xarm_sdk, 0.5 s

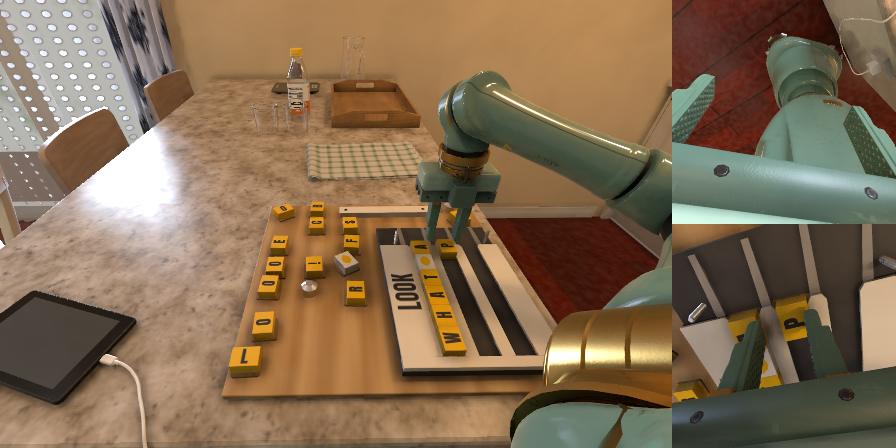R 338 -505 66, 0 1 -100, -72 -70 -1, 34. L 320 189 315, 0 0 -100, 0 -100 0, 110. Base. Head -45 36. Camera 153 -62 406, 57 -57 -59, -71 -71 0
right.set_servo_cartesian([337.7, -504.8, 66.4, -179.5, 0.1, -45.9])
right.set_gripper_position(262)
left.set_servo_cartesian([319.6, 188.6, 315.1, -179.9, 0.0, 0.0])
left.set_gripper_position(850)
base.move(0.0, 0.0, 0.0)
head.move(-45.0, 36.0)

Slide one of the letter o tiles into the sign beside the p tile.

right.set_servo_cartesian([448.7, -461.8, 76.4, -179.7, 0.5, -66.4])
left.set_servo_cartesian([320.2, 188.8, 314.8, -179.9, 0.1, 0.0])
base.move(0.2, -0.1, 0.0)
